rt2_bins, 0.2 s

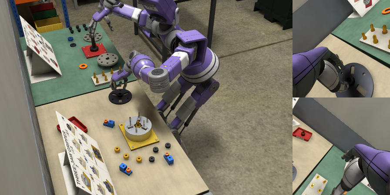R 422 -156 331, 0 0 -100, 100 0 0, 96, tips 15 -12 123, 21 106 124, 4 106 125, -13 107 122. L 416 40 69, 0 0 -100, -95 31 0, 35, tips 14 -22 125, 24 -72 126, 6 -71 125, -10 -40 66. Base. Camera 888 1447 1211, -32 -70 -64, -90 43 -2

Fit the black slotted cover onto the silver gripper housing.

0 128 128 128 128 128 128 0 128 128 128 128 128 128 128 128 128 128 128 128 128 128 127 129 128 128 163 128 128 128 128 128 128 128 128 128 128 128 128 128 128 128
